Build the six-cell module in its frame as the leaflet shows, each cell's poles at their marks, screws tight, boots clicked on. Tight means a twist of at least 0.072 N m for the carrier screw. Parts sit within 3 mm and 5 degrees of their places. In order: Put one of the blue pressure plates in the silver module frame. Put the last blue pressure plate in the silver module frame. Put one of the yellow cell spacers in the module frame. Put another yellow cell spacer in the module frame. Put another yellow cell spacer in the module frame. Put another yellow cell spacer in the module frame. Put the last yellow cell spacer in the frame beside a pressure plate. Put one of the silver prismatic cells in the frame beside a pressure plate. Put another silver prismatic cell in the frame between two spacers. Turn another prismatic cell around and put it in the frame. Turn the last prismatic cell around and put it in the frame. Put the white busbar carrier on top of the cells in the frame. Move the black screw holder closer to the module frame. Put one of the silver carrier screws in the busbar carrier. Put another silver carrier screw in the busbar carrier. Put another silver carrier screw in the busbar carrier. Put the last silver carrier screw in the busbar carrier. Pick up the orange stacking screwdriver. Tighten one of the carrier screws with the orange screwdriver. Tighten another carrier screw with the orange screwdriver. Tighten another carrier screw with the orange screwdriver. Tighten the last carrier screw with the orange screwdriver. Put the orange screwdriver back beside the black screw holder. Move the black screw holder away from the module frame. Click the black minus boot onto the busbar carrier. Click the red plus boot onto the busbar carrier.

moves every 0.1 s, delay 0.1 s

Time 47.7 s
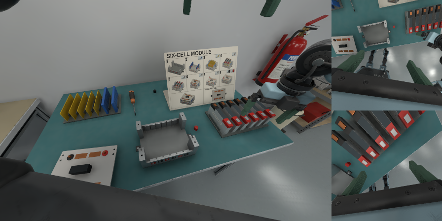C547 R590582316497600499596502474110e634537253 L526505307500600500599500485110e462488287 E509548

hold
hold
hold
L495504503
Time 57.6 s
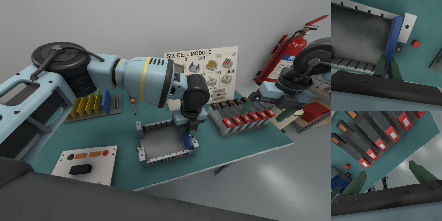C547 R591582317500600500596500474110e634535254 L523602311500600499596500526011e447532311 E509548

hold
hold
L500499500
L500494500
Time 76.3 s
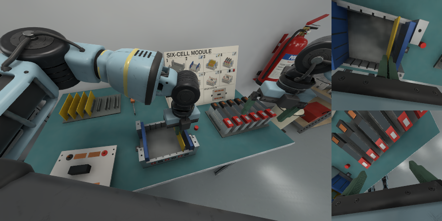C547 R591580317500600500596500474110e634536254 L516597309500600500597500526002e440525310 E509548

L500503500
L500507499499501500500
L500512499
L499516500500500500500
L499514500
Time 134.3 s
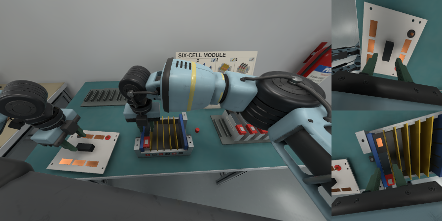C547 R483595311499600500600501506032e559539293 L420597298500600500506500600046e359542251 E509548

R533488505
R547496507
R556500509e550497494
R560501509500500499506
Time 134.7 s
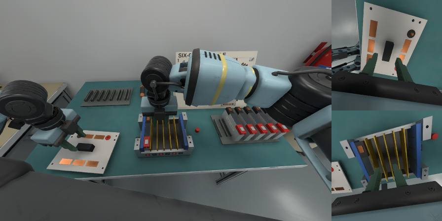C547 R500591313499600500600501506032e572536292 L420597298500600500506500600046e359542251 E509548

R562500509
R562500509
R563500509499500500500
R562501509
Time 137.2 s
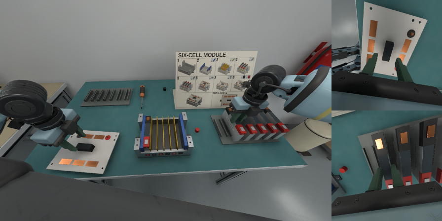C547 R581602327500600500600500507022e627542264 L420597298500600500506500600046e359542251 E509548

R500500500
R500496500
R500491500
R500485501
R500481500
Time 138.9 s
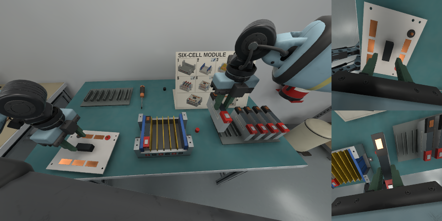C547 R549575321500600500600500507022e613529275 L420597298500600500506500600046e359542251 E509548

R438498490
R440498490
R439499489
R440499490
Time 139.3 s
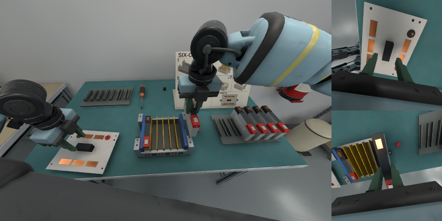C547 R522574316500600500600500507022e595526285 L420597298500600500506500600046e359542251 E509548

R445500491e455495511
R454503492e462497507
R468511494e474505505
R481520497e484510504
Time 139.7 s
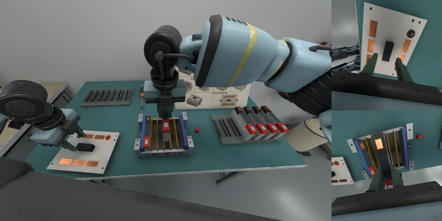C547 R498578312500600500600500507022e573526291 L420597298500600500506500600046e359542251 E509548

R492521499e492510503
R498515500e500507501
R500507500e502503500
hold
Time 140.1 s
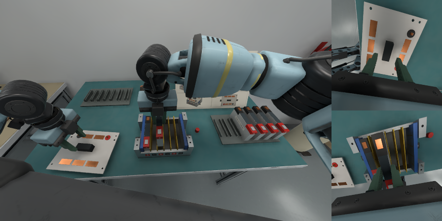C547 R496585311499600500600501507022e571529291 L420597298500600500506500600046e359542251 E509548

hold
hold
R500500500500501500500
R500502500
R500503500
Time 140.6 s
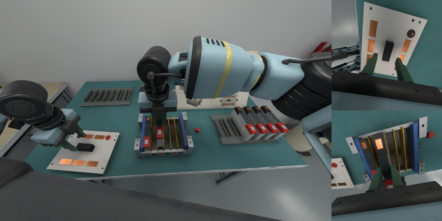C547 R496585312499600500600501506022e571530291 L420597298500600500506500600046e359542251 E509548

R500503500
R500506500
R500509500
R500511500
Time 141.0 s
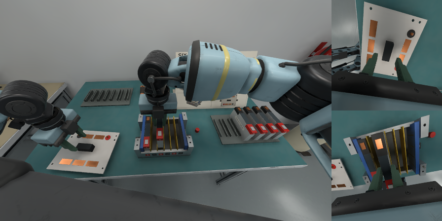C547 R496588312499600500600501506022e571531292 L420597298500600500506500600046e359542251 E509548

R500512500
R500510500
R500505500
R500501499
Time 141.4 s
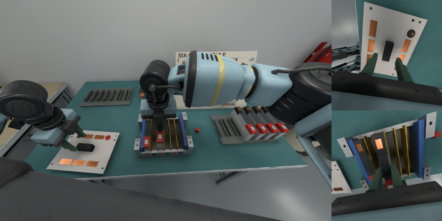C547 R496593312499600500600501506022e571534292 L420597298500600500506500600046e359542251 E509548

hold
R500499500
hold
hold
R500501500501500500500
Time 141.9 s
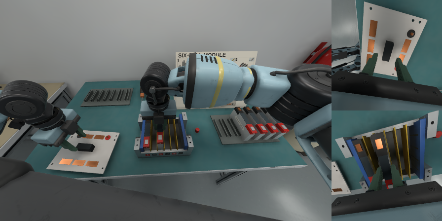C547 R496594312499600500600501506022e571535292 L420597298500600500506500600046e359542251 E509548

R500505500502499500500
R500510500
R500514500
R500513500
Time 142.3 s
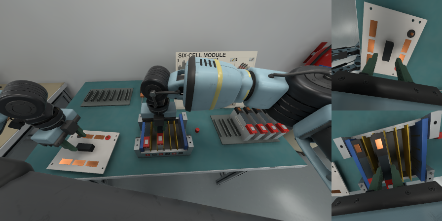C547 R496597312499600501600501507022e571536292 L420597298500600500506500600046e359542251 E509548

R500510500500500500510
R500505500
hold
hold
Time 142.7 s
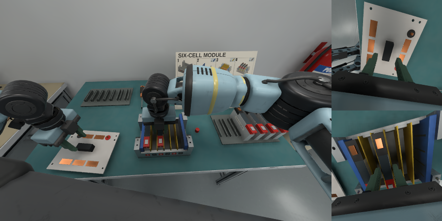C547 R496602312499600501600501507032e571539292 L420597298500600500506500600046e359542251 E509548

R500499500
R500493500
R501486500
R507479501
R515475502
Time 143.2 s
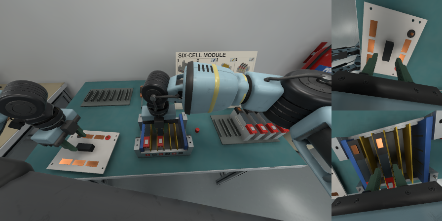C547 R496599312499600501600501507032e571537292 L420597298500600500506500600046e359542251 E509548

R530482504
R543493506
R554498508e546497488
R560500509499500500506e549499484
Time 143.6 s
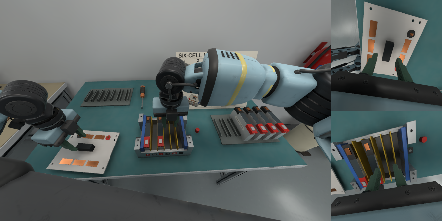C547 R508591314499600501600501507032e583534290 L420597298500600500506500600046e359542251 E509548

R562500509e549501480
R562500509e545502478
R562501509e542502476
R563502509e538503475
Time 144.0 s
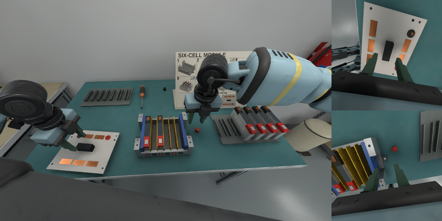C547 R535591318499600501600501507038e604534282 L420597298500600500506500600046e359542251 E509548

R562500509e534501474
R562500509
R562501509499501500500
R561500510
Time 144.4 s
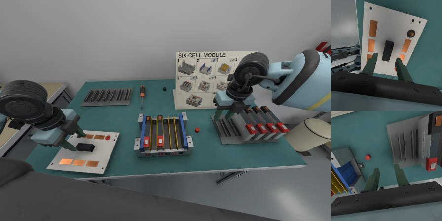C547 R567592323499600501600501507038e623536267 L420597298500600500506500600046e359542251 E509548

R555500509
R547500507
R534500505
R520500503
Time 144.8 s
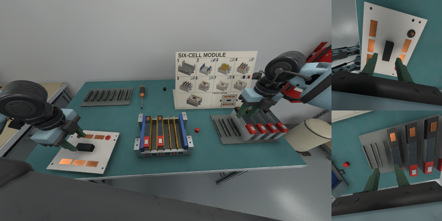C547 R587592326499600500600501506038e629537261 L420597298500600500506500600046e359542251 E509548

R509501501
hold
R500500500
hold
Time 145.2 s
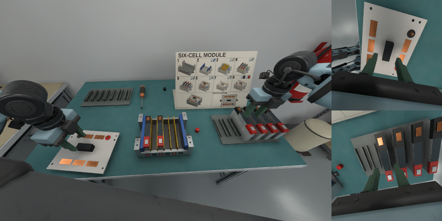C547 R593592327500600500600500506038e630537259 L420597298500600500506500600046e359542251 E509548

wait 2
R499505501
R499511501
R500518500
R500521500e499503502
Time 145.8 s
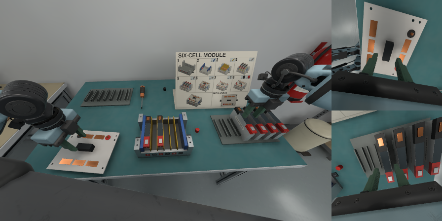C547 R593594327500600500600500506038e630538260 L420597298500600500506500600046e359542251 E509548

R500519501500500499500e498503503
R500512501500500499462
R500507500500500500500
hold
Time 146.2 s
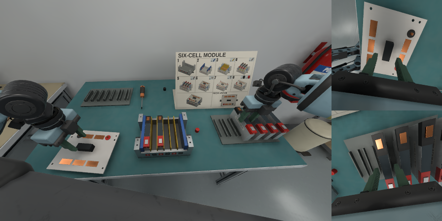C547 R593602327501600500600499506037e630540260 L420597298500600500506500600046e359542251 E509548

hold
R500499500
R500495500
R500490500
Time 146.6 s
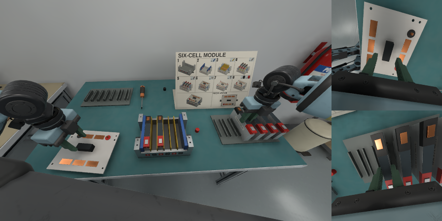C547 R593603327500600500600500506022e630540260 L420597298500600500506500600046e359542251 E509548

R499484500
R499481500
R500475500
R500469500
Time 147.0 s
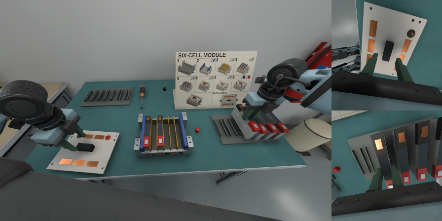C547 R593595327500600500600500506022e630538260 L420597298500600500506500600046e359542251 E509548

R499461500
R497457500
R489463498
R479474497
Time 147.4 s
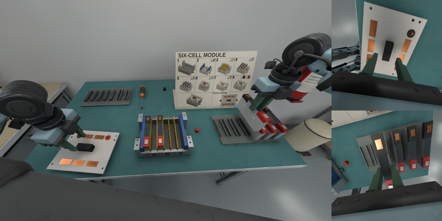C547 R592580327500600500600500506022e629533260 L420597298500600500506500600046e359542251 E509548

R465486494e490489510
R453494492e487491513
R444498491e482493518
R441498490
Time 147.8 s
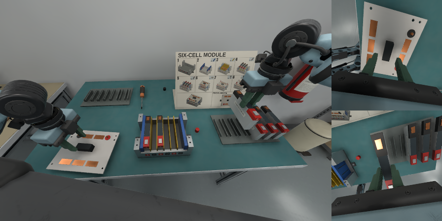C547 R575575324500600500600500506022e625528264 L420597298500600500506500600046e359542251 E509548

R439499489
R440499490
R440498490e466492524
R439499490e463492523
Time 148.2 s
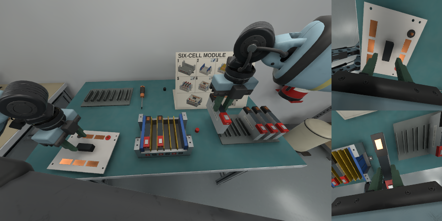C547 R548575320500600499600500506022e613527275 L420597298500600500506500600046e359542251 E509548

R439499490e460494522
R441497490e458496520
R446499491e458496517
R455504492e465497512
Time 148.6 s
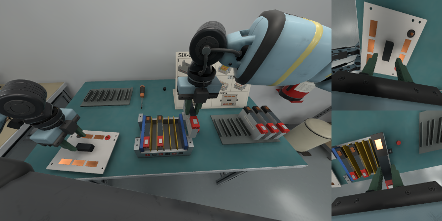C547 R522575314500600499600500506022e595523284 L420597298500600500506500600046e359542251 E509548

R468513495
R482521497
R493520499
R498515499
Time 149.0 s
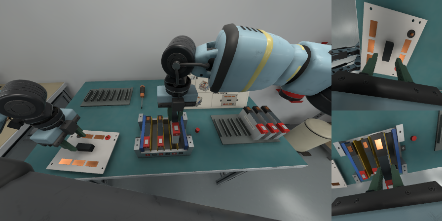C547 R509582312500600499600500506022e583525288 L420597298500600500506500600046e359542251 E509548

R500507500
hold
hold
R501500500
R501502500
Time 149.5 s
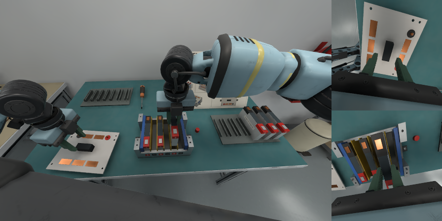C547 R509585312500600499600501506022e583527289 L420597298500600500506500600046e359542251 E509548

R501503500
R500503500
R500506500
R500509500
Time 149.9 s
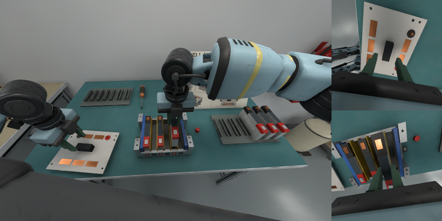C547 R509587312499600499600501506022e583529289 L420597298500600500506500600046e359542251 E509548

R500512500
R500513500
R500510500
R500505500
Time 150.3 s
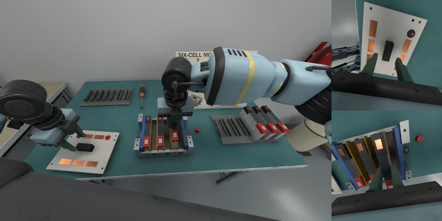C547 R509592312499600499600501506022e583532290 L420597298500600500506500600046e359542251 E509548

hold
hold
hold
R499501499500500501500
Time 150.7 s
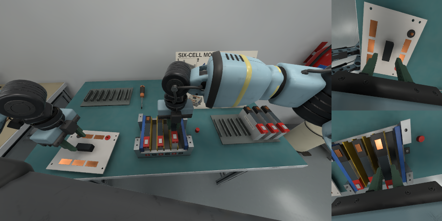C547 R509594312500600499600501506022e583533290 L420597298500600500506500600046e359542251 E509548

R499505499
R500511500
R500514500
R500512500
